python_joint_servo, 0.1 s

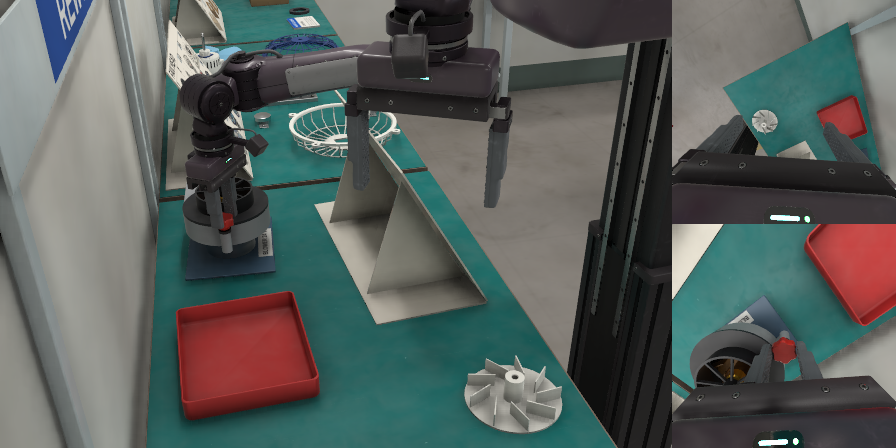R joints 12 6 16 73 -43 -86 65, 490 -311 907, -1 0 -100, 62 78 0, 34. L joints 130 62 -124 136 -79 14 -145, 343 238 1208, 0 0 -100, 82 -57 0, 110. Torso joints 945. Base. Camera 562 795 1514, -20 -84 -50, -97 26 -4
right.servo_j([0.214, 0.112, 0.272, 1.272, -0.756, -1.498, 1.133])
right.gripper.move(0.034)
left.servo_j([2.271, 1.082, -2.160, 2.373, -1.379, 0.245, -2.532])
left.gripper.move(0.110)
torso.move(0.945)
base.move(0.000, 0.000, 0.000)

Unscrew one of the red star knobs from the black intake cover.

right.servo_j([0.259, 0.177, 0.228, 1.205, -0.987, -1.441, 0.921])
right.gripper.move(0.000)
left.servo_j([2.269, 1.081, -2.161, 2.369, -1.378, 0.244, -2.534])
